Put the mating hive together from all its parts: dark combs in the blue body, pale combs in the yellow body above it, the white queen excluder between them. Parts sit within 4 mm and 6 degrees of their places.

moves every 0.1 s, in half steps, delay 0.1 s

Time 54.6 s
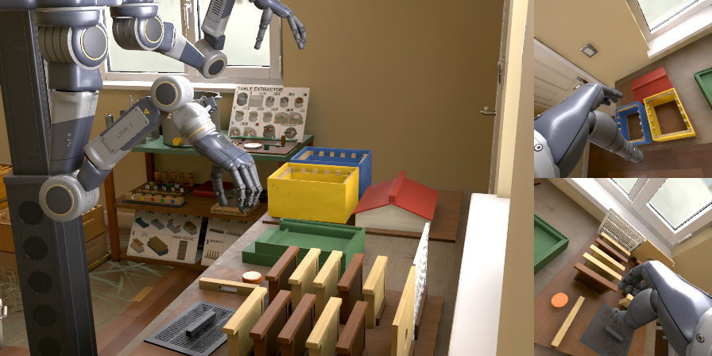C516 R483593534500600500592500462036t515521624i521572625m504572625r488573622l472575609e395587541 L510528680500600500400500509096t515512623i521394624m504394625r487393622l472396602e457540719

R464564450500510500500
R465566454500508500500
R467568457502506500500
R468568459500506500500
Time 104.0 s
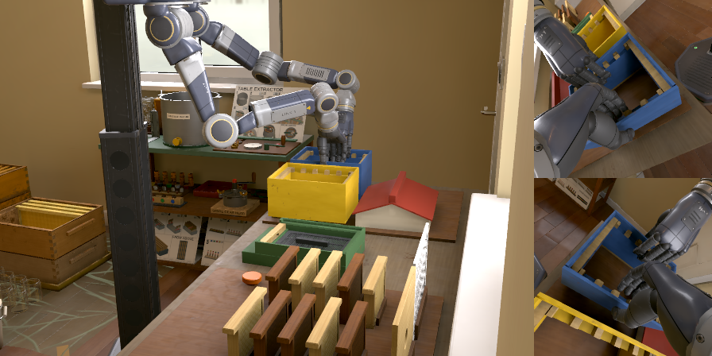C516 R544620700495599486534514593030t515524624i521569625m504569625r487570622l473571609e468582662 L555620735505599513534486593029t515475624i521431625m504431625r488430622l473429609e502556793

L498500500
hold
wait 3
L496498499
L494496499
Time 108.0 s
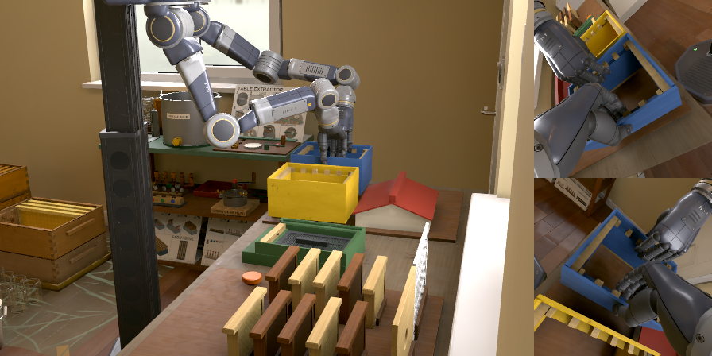C516 R544616700496599487534514593013t515529624i526556626m505557625r487556622l473552609e469582662 L555616735504599513534487593013t515466624i520439625m505439625r488439622l472443609e502555794

R496458501t503531488i496483493 L496458503
R498460500 L498458502
R498460498 L498458500
R496462499 L496460501
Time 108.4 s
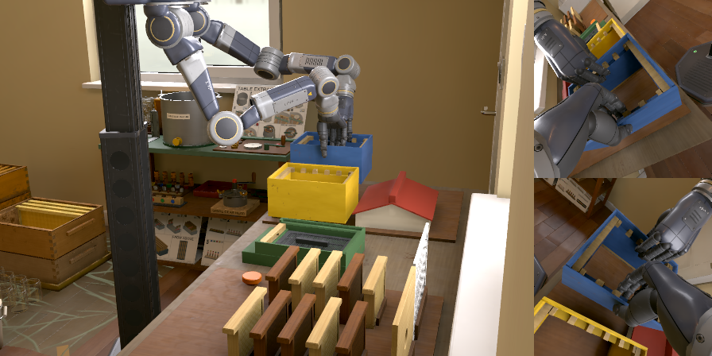C516 R544606700496599487533514593013t514529624i522557626m505557625r487557622l473552609e473580661 L555606735505599513534487593013t515466624i520439625m505439625r488439622l472443609e503552797

R496462499 L496458503
R496460499 L498456502
R498458498t504530488i498481492 L498458500
R497458496 L498460502
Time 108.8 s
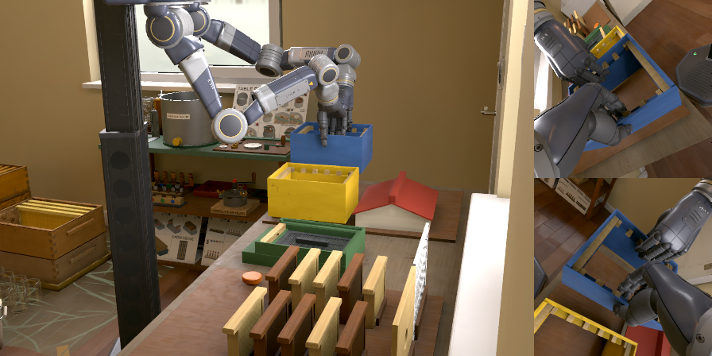C516 R544598700496599487533514593013t515529624i521557626m505557625r487557622l473552609e476578661 L555598735505599513534487593013t515466624i520439625m505439625r488439622l472443609e504549798

R497458496 L498458502e511478504
R496462499 L498458502
R496464499 L498464502t503472488r500507497
R496470499 L498468502
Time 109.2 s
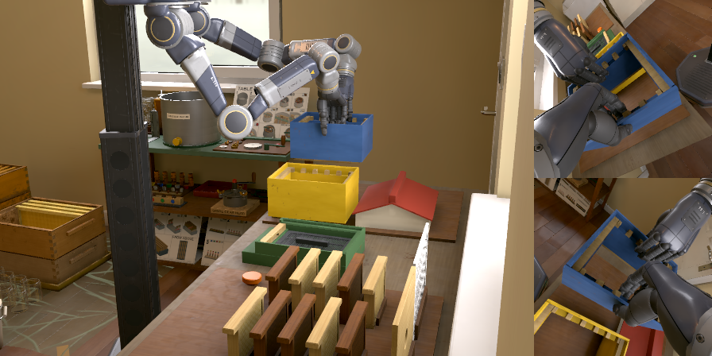C516 R544591700496599487533514593013t515529624i518557626m505557625r487557622l473552609e479577660 L555591735505599512534487593013t515466624i520439625m505439625r488439622l472443609e506546799

R498476498 L496474503
R498482498 L496480501i501517494m500509497
L498488500
hold
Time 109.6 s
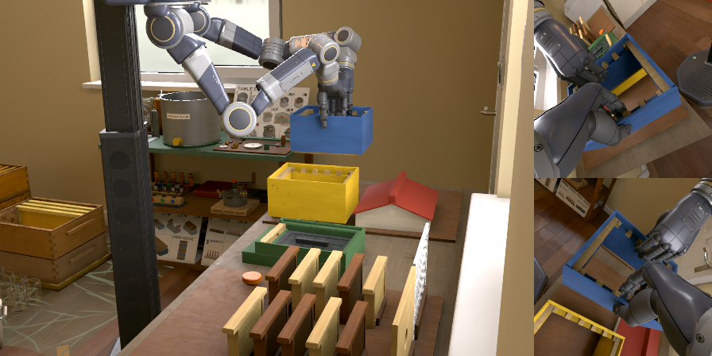C516 R544586700495599487533514593013t515529624i518557626m505557625r487557622l473552609e481575660 L555586735505599512534487593013t515466624i521439626m504439626r487439622l472443609e506544799

R498496498
hold
hold
Ri501480491m500490495 B499496500
B498488499
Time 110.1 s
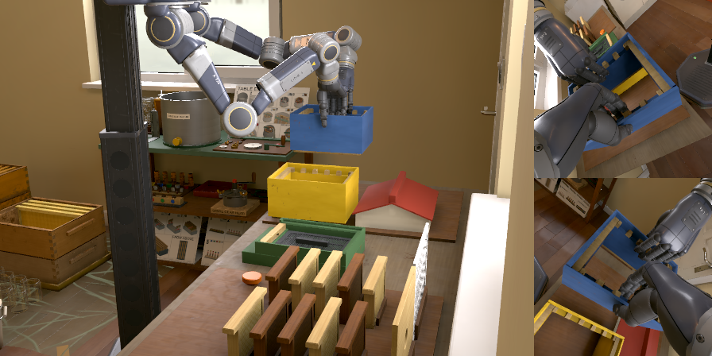C516 R544586700495599487533514593013t515529624i518557626m505557625r487557622l473552609e481575660 L555586735504599512534487593013t515466624i522439626m504439626r487439622l472443609e506544799

B497479498
B496472498
B495465498
R497498493 B494458497
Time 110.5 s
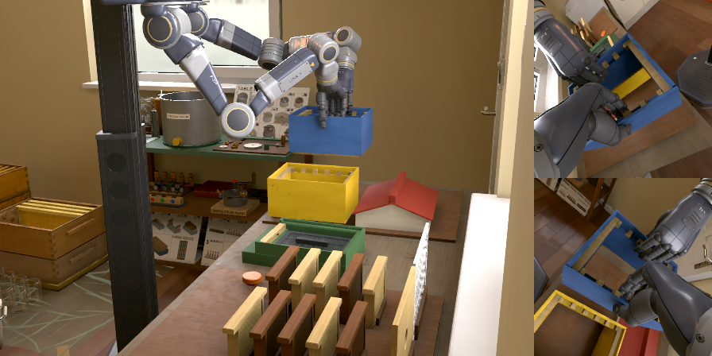C516 R542586692495599487534514593013t515529624i519556626m504557625r487557622l473552609e479575652 L554586727504599512534487593013t515466624i522439626m504439626r487439622l472443609e505544790

B493451496
B492446496
B491442496
L496496499 B491438496
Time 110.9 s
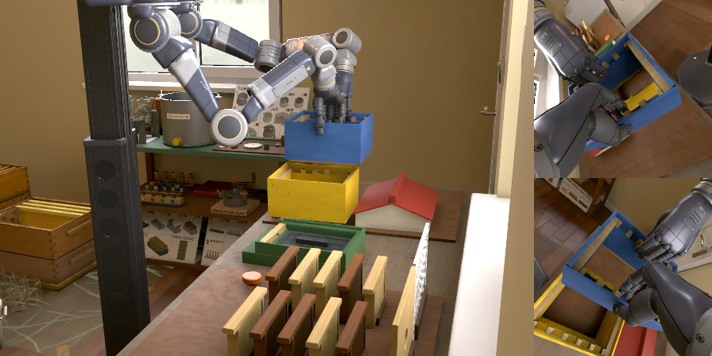C516 R537586666495599487535514593013t515529624i519556626m504557625r487557622l473552609e473575624 L550586701505599512535487593013t515466624i522439626m504439626r487439622l472443609e501544762

B491436495
B490434495
B490434495
B490434496
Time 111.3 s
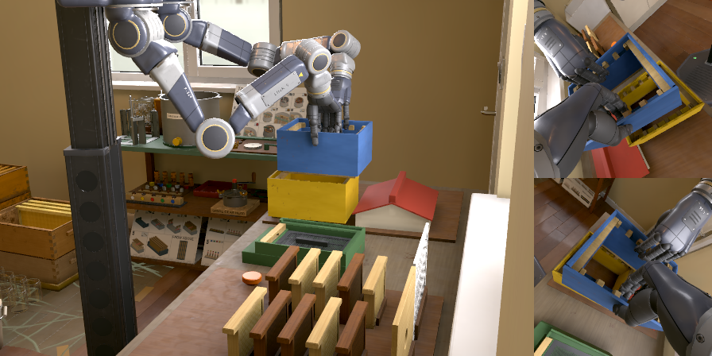C516 R532586640495599487536514592013t515529624i519556626m504557625r487557622l473552609e468575602 L545586674505599512537487592013t515466624i522439626m504439626r487439622l472443609e498544739

B491436496
B491438496
B491442495
B492447496
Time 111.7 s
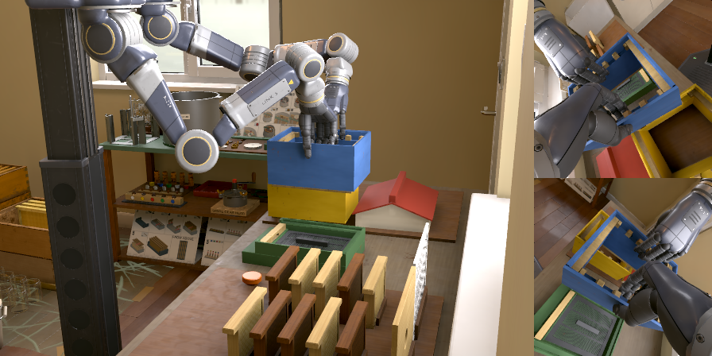C516 R525586610495599487537514592013t515529624i519556626m504557625r487557622l473552609e461575573 L538586644505599512538487592013t515466624i522439626m504439626r487439622l472443609e493544710

B493452497
B494458497
B495465497
B496472498
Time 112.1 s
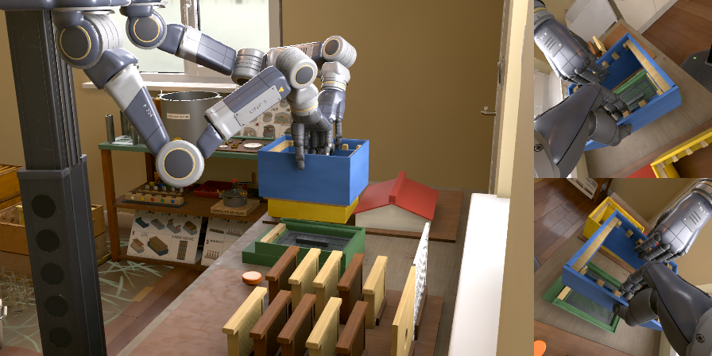C516 R520586585495599487538514591013t515529624i519556626m504557625r487557622l473552609e455575547 L533586619505599512539487591013t515466624i522439626m504439626r487439622l472443609e488544684

B497480499
B498489499
hold
Rt503530488i501481492m500491496
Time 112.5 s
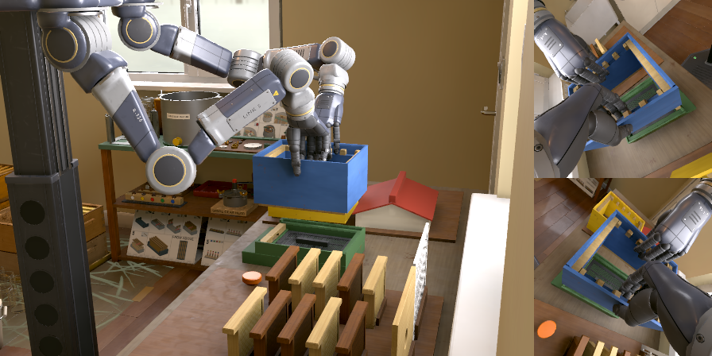C516 R518586577495599488539514591013t515529624i519556626m504557625r487557622l473552609e453575541 L531586611505599512539487591013t515466624i522439626m504439626r487439622l472443609e487544678

hold
hold
Rt502530488i498484493
hold
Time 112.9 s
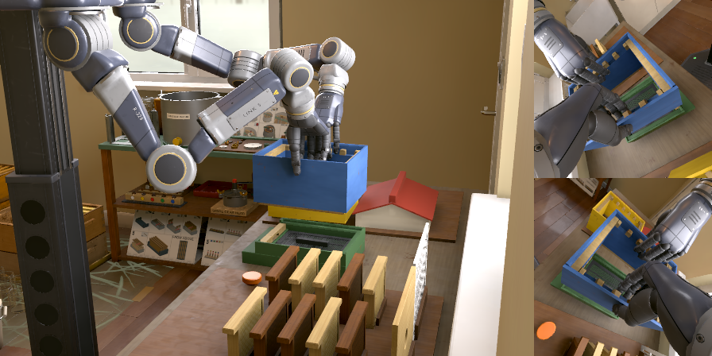C516 R518586578495599487539514591013t515529624i523556626m503557625r487557622l473552609e453575541 L532586612505599512539487591013t515466624i522439626m504439626r487439622l472443609e487544678

hold
hold
Ri499482493
hold
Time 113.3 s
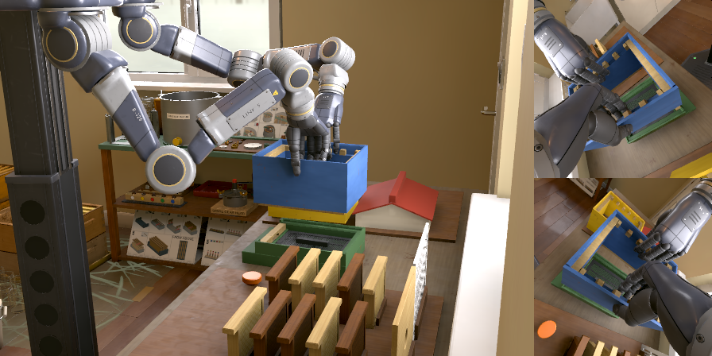C516 R518586577495599487539514591013t515529624i521557626m503557625r487557622l473552609e453575541 L532586611505599512539487591013t515466624i522439626m504439626r487439622l472443609e487544678

R496500501500500500500 L496500501500500500500
R496506501 L496506501
R496514501 L498514502
R497520505 L499522504
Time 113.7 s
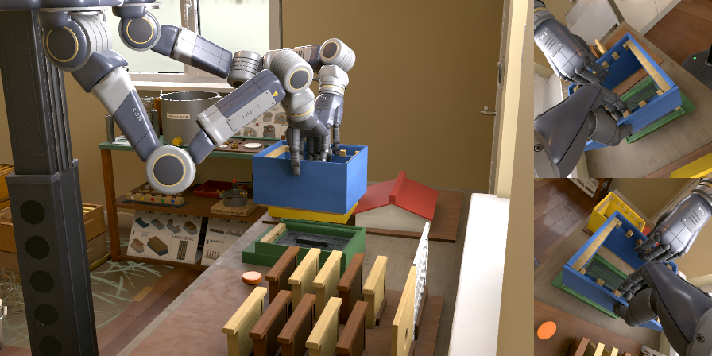C516 R518587578495599488538514591013t515529624i520557626m503557625r487557622l473552609e453575541 L531587612505599512540487591013t515467624i522439626m504439626r487439622l472443609e486545678

R497526505 L497526505
R497530505 L497528507t502473488m500509496r502507497
R496528503 L497528505
R496528503 L496528503
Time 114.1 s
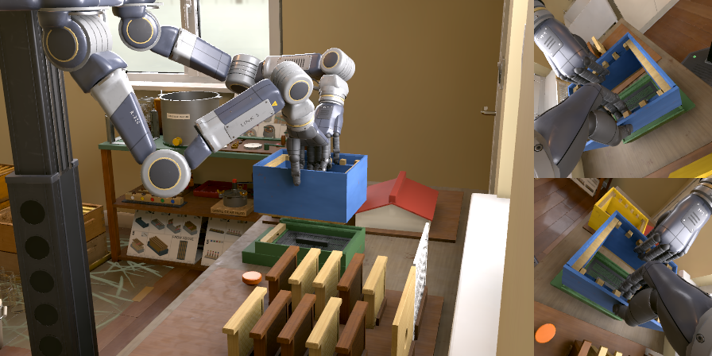C516 R518594579494599488538514591013t515529624i520557626m503557625r487557622l473552609e449578542 L532594613505599512540487591013t515467624i522439626m504439626r488440622l472443609e485548678

R496530501 L496528501
R496530499 L496528501
R498528498 L498526500
R498524500 L498524500
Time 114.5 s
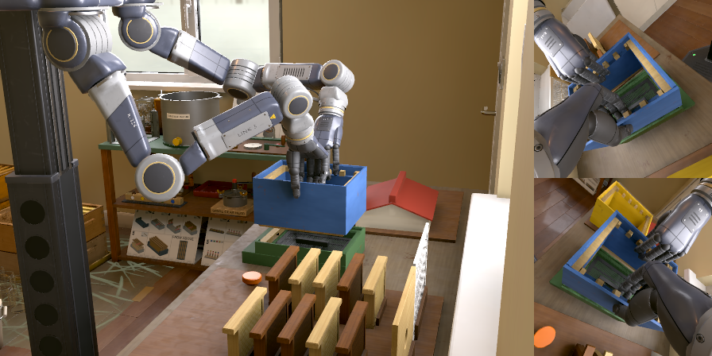C516 R518600579494599488538514591013t515529624i520557626m503557625r487557622l473552609e447579543 L531600613505599512540487591013t515467624i522440626m504439625r488440621l472443609e484551677

R496520501 L498520500
R496514501 L498512500t503472488r500505498
R496508501 L496506501
hold
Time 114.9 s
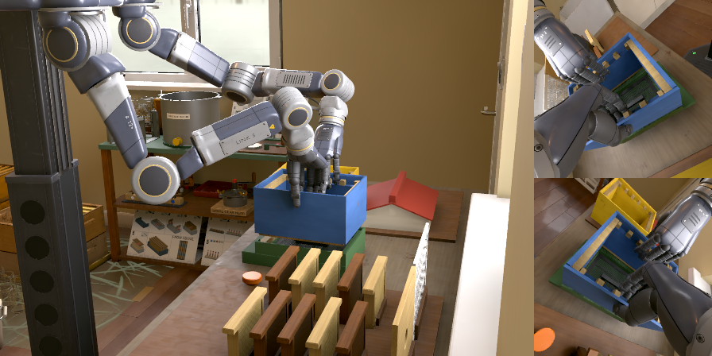C516 R518605579495599488538514591013t515529624i520557626m503557625r487556622l473552609e445580543 L532605613505599512540487591013t516467624i522440626m504439625r488440621l472443609e483553676

hold
L498496500
hold
R498498498
R498500498 L496498499
R498502498 L494500499
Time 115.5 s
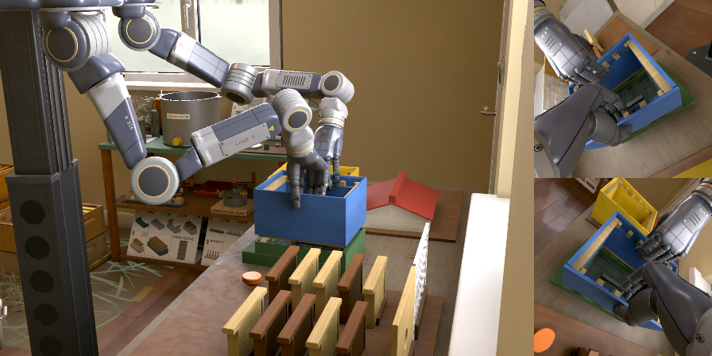C516 R518606579495599488538514591013t515529624i520557626m503557625r487556622l473552609e445580543 L532606613505599512540487591013t516467624i522440626m504439625r488440621l472443609e483553676

R498502498 L494502501
R498504498 L494504501500498500500
R498506498 L496504501
R498506498498500500500 L498504498
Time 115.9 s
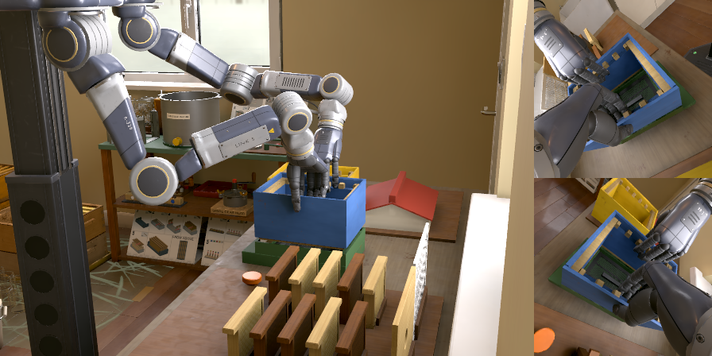C516 R518607579495599488538513591013t515529624i520556626m503557625r487556622l473552609e444581543 L531607613505599512539487591013t516467624i522440626m504439625r488440621l472443609e482553676

R498506498 L498504500e504494499
R498506498 L496504501
R498504500 L498502500502498498500
R498502500 L496502501
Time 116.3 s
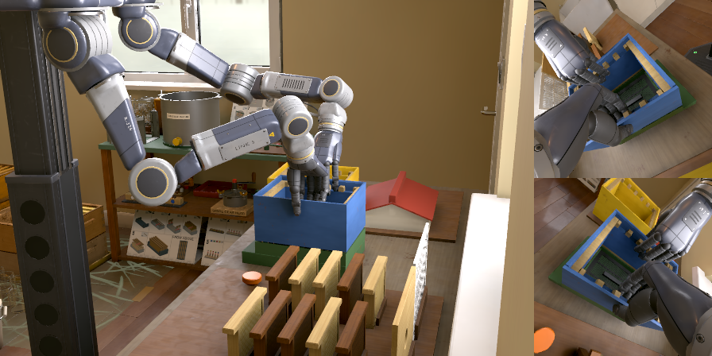C516 R518609579495599487538514591013t515529624i520556626m503557625r487556622l473552609e444581543 L531609613505599512539487591013t516467624i522440626m504439625r488440621l472443609e482553677

R496502501 L496502501
L496500501500500500500
L496498501
hold
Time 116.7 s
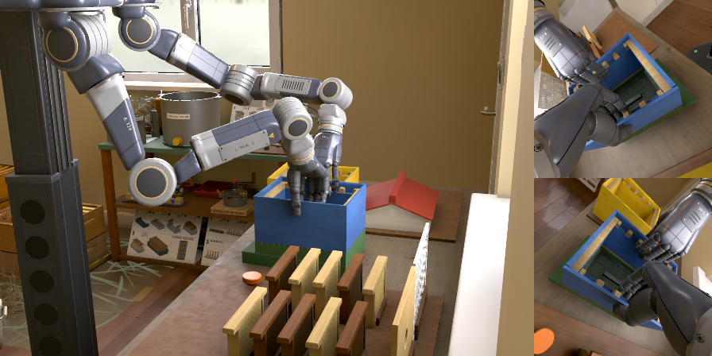C516 R518610579495599487538514591013t515529624i520556626m503557625r487556622l473552609e444581543 L531610613505599512538487591013t516467624i522440626m504439625r488440621l472443609e482554677

hold
R498500498500500500500t501520494i500488496m501495498r500497499 L496498501t501481494i498511496m500506498r500504499
Rt500505499i500497499m500499499r500499500 Lt500495499i500503499m500501500r500501500
Rt500499500i500501500m500501500r500501500l500501500 Lt500501500i500499500m500499500r500499500l500499500
Rt500498500i499502500m500502500r500503500l500503500 Lt501502500i501497500m500497500r500497500l500497500
Rt500497500i499503500m500503500r500504500l500504500 L498500500t501503500i500496500m500496500r500496500l500496500
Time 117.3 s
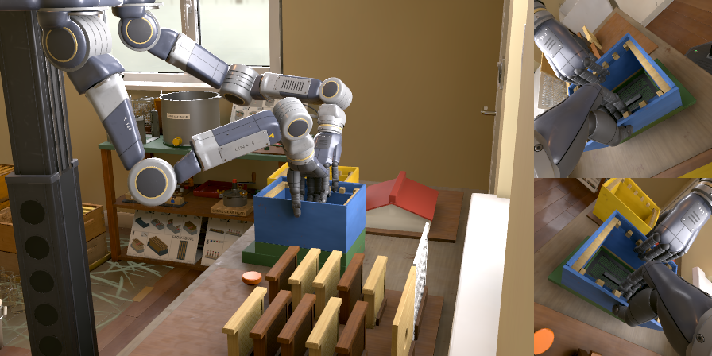C516 R518610579495599487538514592016t515527625i521558627m503558625r487558622l473553609e444581543 L531610613505599512538487591016t515469624i522438626m504438626r488439622l472443609e482554677

Rt500496500i500506500m500506500r500507500l500507500 Lt500504500i500495500m500495500r500495500l500493500
Rt500492500i500515499m500513500r501509499l500514500 Lt500508500i500492500m500493500r500492500l500490500
Rt500496500i501511499m500510500r501509499 Lt499506500i499494500l500491500
Rt500499500r500507500 Ll500491500
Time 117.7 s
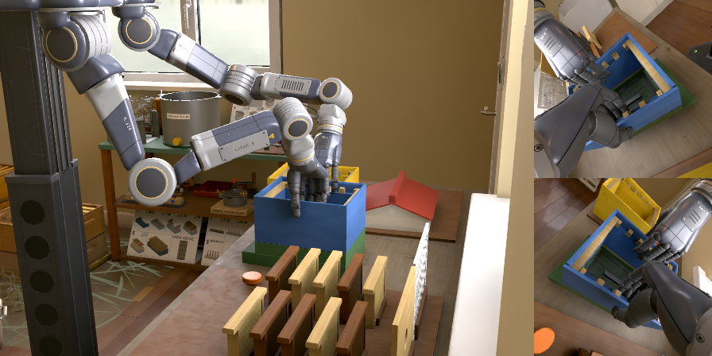C516 R518610579494599487538514591031t515522624i520568626m503568626r487566622l473564610e444581543 L531610613505599512538487591029t515475624i522431626m504431626r488432622l472434609e482554676

Ri501501500r500504500l500507500
Ri500499500m501500500
hold
hold
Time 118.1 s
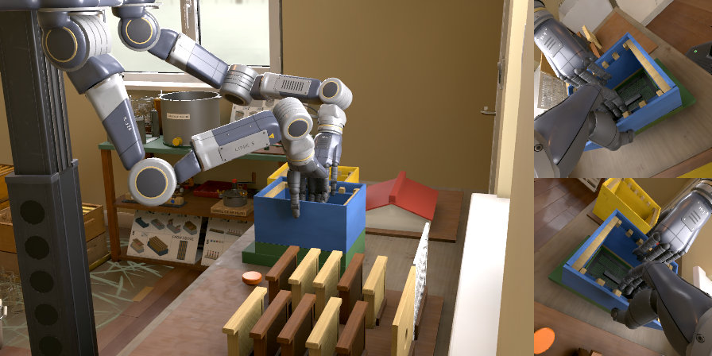C516 R518610579494599487538514591034t515522624i521571626m504571625r487571621l473573610e444581543 L531610613505599512538487591033t515477624i521429626m504429626r488429622l472427609e482554676

hold
R498484500t500503500i500498500m500499500r500498500l500499500 L498486500t500498500i500502500m500502500r500502500l500502500
R498464500t501507499i500496499m500498499 L498472500
R498444500t500503500i500498500m500499500 L496456503
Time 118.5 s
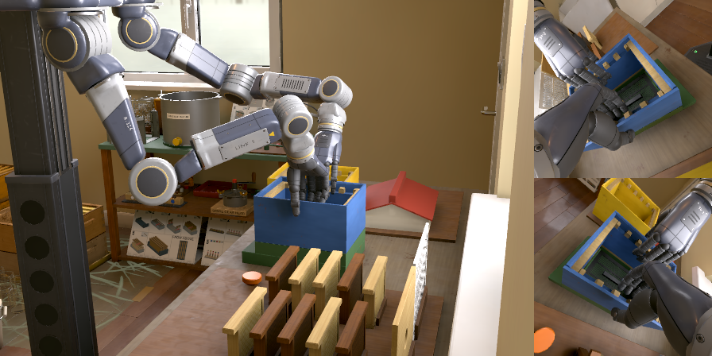C516 R518606579495599487538514591030t515525624i521569625m504570625r487570621l473572610e445580543 L531607613505599512538487591030t515476624i521431626m504431626r488430621l472428609e482553677

R498434498500502500500t501500500m500499500 L496446503
R497450496502512498500t500498500 L495442505498498500500
R495476495502522498500 L494444509498494500500
R493490487502530498500 L490454524498490500500e496490529
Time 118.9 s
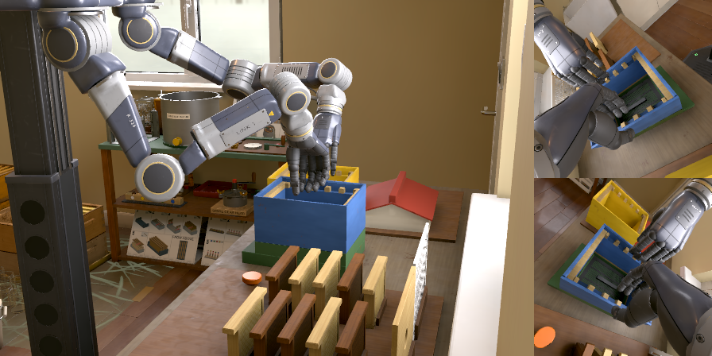C516 R518596578495599488546513588029t515525624i521568626m504569625r487569621l473572610e447579543 L531595614505599511536488592029t515476624i521431626m504431626r488431621l472429609e483550680

R492496481503532495500 L487464539496486501500
R491498475503534495500 L483474550496486501500
R490498469504534497500 L480480555498490502500
R489498465503532495500 L480484553498492502500
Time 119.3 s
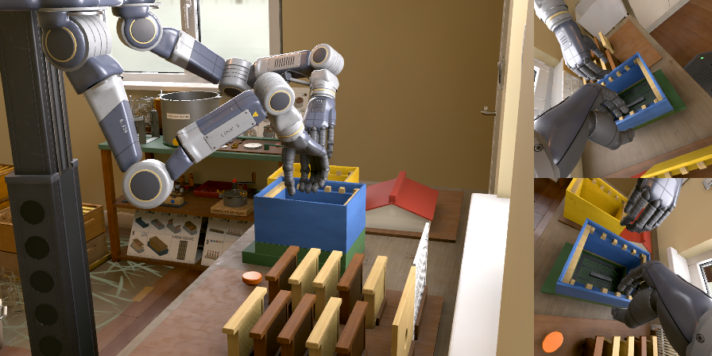C516 R517596574495600492565509575029t515525624i521568626m504569625r487569621l473572610e441582544 L528589623504599510528490595029t515475624i521431626m504431626r488431621l472429609e480551688

R488498462501532496500 L481486551498490500500
R488498460502532498500 L479488551498490500500e471506538
R486498460504532497500 L477490551498492502500
R485498456503534495500 L476492554498492502500
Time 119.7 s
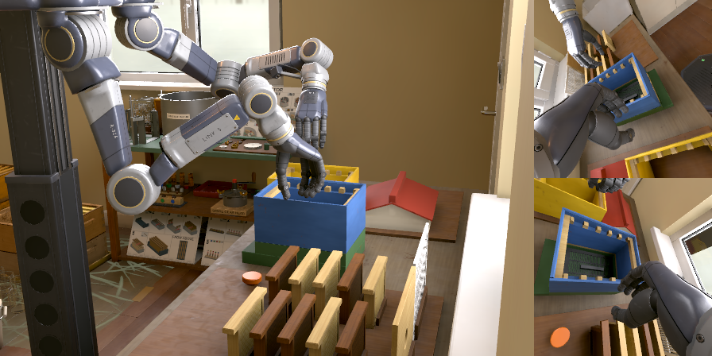C516 R514595564496600496584505555029t515525624i521568626m504569625r487569621l473572610e432586545 L523586636502600508521492597029t515475624i521431626m504431626r488431621l472429609e471554699

R485500456503534495500 L476494556498490500500
R486500458503532495500 L476496554498490500500
R486500460502532498500 L475496552496488501500
R486498462502532498500 L475496552496488501500
